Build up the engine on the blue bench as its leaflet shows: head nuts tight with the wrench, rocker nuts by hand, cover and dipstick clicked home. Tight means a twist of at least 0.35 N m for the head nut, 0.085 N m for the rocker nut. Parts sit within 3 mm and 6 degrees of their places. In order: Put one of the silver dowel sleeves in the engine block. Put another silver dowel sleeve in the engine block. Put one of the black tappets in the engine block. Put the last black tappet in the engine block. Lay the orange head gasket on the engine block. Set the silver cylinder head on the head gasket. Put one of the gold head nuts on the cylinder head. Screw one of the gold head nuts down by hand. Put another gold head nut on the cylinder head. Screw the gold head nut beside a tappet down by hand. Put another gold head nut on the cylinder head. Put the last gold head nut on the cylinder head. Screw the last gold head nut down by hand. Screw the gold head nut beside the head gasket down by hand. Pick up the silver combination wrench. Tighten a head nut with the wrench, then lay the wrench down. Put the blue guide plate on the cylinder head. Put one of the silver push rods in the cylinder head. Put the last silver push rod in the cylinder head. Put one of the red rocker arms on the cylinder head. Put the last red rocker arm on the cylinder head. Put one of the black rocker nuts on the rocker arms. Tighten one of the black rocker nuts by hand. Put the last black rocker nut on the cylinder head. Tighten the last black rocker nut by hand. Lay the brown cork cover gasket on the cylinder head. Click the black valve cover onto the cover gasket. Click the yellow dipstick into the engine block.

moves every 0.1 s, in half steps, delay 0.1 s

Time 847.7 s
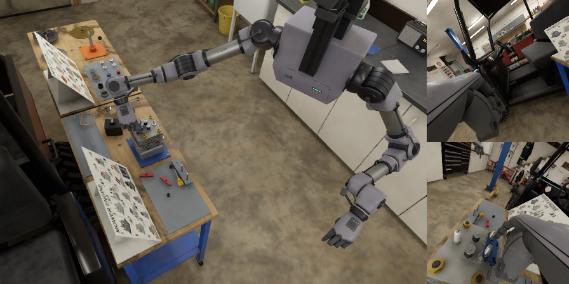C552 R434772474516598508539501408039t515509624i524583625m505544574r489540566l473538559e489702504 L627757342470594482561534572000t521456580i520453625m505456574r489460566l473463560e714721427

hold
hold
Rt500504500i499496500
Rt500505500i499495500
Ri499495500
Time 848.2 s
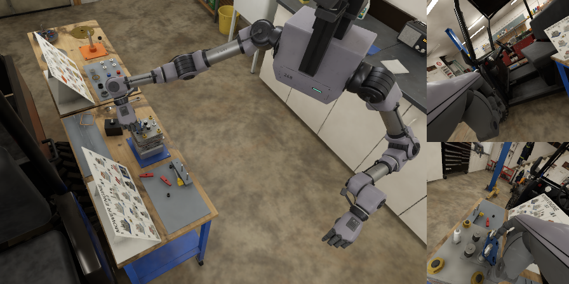C552 R434772474516598508539501408036t515511624i524581625m505544574r489540566l473538559e489702503 L627757342470594482561534572000t521456580i520453625m505456574r489460566l473463560e714721427

Rt500503500i499495500
Rt500503500i500500501
Ri500501500
Rt501500500i500498500
Rt501502500i500494499m500500498r500500498l500500499
Rm500500497r500500497l500500498
Rt500504500m500500497l500500497
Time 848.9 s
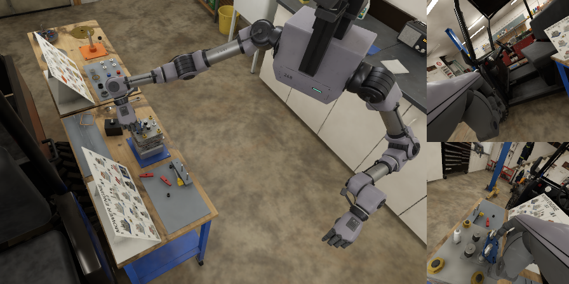C552 R434772474516598508539501408031t515515624i523579626m505544574r489540566l473538559e489702503 L627757342470594482561534572000t521456580i520453625m505456574r489460566l473463560e714721427

Rm500500497r500500497
Rm500500497r500501498l500501498
Rr500501498
R498500502498502502500
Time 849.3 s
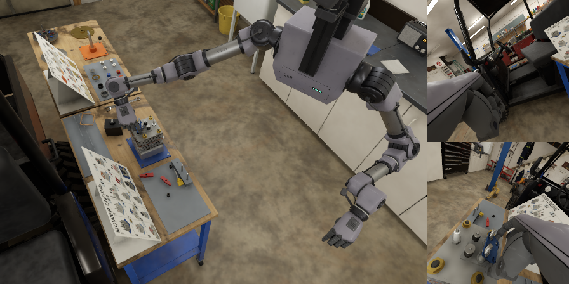C552 R434772474516598508539501408031t515515624i523578625m505544569r489541562l473538556e489702503 L627757342470594482561534572000t521456580i520453625m505456574r489460566l473463560e714721427

R498498502495502507500
R501496504493500514500
R502496502490498519500
R502496502488500519500
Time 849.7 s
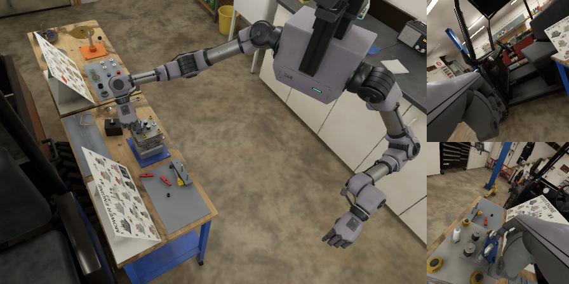C552 R433771474509600504539501408030t515515624i523579625m505544569r488541561l473539555e491706511 L627757342470594482561534572000t521456580i520453625m505456574r489460566l473463560e714721427

R502496502486500521500
R503494503485500524500
R505494503485500524500
R505494503484500522500
